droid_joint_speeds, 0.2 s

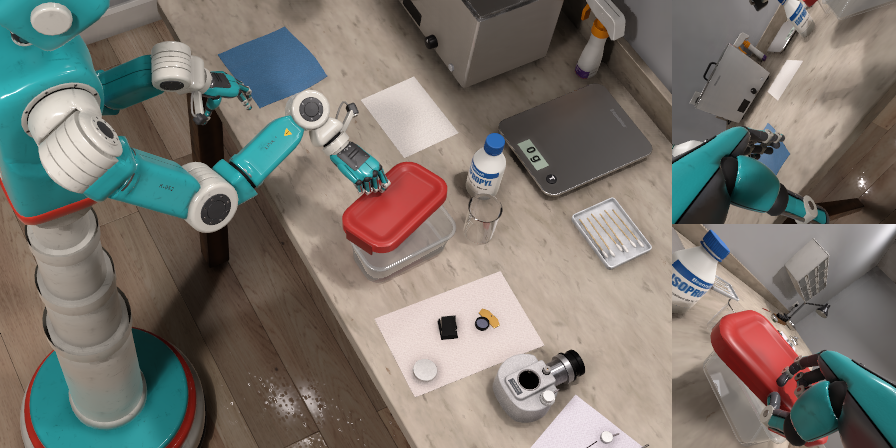R joints 39 10 -20 76 -38 -93 75, 437 -245 104, 19 -33 -93, 34 -86 37, 4, tips 12 20 72, 13 38 74, 4 30 41, -6 28 37, -14 27 33. L joints 12 -6 -37 120 -21 -99 29, 300 -1 88, 0 0 -100, -100 0 0, 63, tips 10 8 81, 14 -69 82, 3 -70 83, -8 -70 80, -19 -69 68. Torso joints 473. Camera -127 -1023 1516, 29 45 -85, 88 -47 5

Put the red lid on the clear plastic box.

[0.38, -0.17, 0.04, -0.88, -0.28, 0.00, 0.54, 1.00, 0.000, 0.000, 0.000, 0.000, 0.000, 0.000, 0.000, 0.000, 0.000, 0.000, 0.000, 0.000, 0.000, 0.000, 0.000, 0.00, 0.00, 0.00, 0.00, 0.00, 0.00, 0.00, 0.00, 0.000, 0.000, 0.000, 0.000, 0.000, 0.000, 0.000, 0.000, 0.000, 0.000, 0.000, 0.000, 0.000, 0.000, 0.000, 0.000]
